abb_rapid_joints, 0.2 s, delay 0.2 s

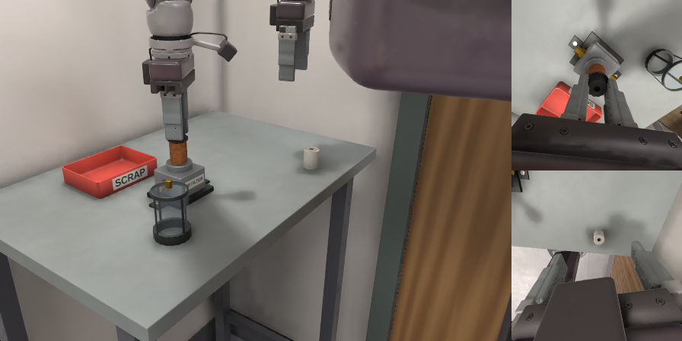R joints 38 30 29 117 0 4 -38, 289 -367 198, 0 0 -100, 0 -100 0, 94. L joints -43 72 15 52 0 42 56, 439 -169 124, 0 0 -100, -21 98 0, 25. Torso joints 926. Base. Camera 81 495 389, 28 -86 -42, -95 -32 1
T_ROB_R: MoveAbsJ [37.8,29.9,28.8,117.0,0.3,4.4,-38.1], vmax, fine, tool0;
T_ROB_R: g_MoveTo 94.0;
T_ROB_L: MoveAbsJ [-43.3,71.5,14.7,51.7,-0.1,42.0,55.7], vmax, fine, tool0;
T_ROB_L: g_MoveTo 25.2;
Set_torso [926.5];
Set_base [0.0,0.0,0.0];

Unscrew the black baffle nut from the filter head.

T_ROB_R: MoveAbsJ [37.8,29.9,28.8,117.0,0.2,4.4,-38.0], vmax, fine, tool0;
T_ROB_L: MoveAbsJ [-43.2,71.3,14.9,51.6,0.1,42.2,111.3], vmax, fine, tool0;
T_ROB_L: g_MoveTo 0.3;
